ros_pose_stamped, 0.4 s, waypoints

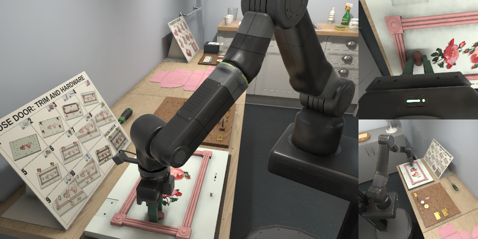R 314 535 20, 1 -1 -100, 35 -94 1, 23. Base. Camera -24 922 545, 51 -73 -46, -82 -57 0
pose: {position: {x: 0.3144, y: 0.5352, z: 0.0202}, orientation: {x: 0.984, y: 0.178, z: 0.004, w: 0.005}}
gripper: {position: 0.0235}
base: {forward: 0.0000, left: 0.0000, turn_left: 0.000}

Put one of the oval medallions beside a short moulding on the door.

pose: {position: {x: 0.3142, y: 0.5347, z: 0.0200}, orientation: {x: 0.984, y: 0.178, z: 0.004, w: 0.004}}
gripper: {position: 0.0385}
base: {forward: 0.0002, left: -0.0001, turn_left: 0.000}
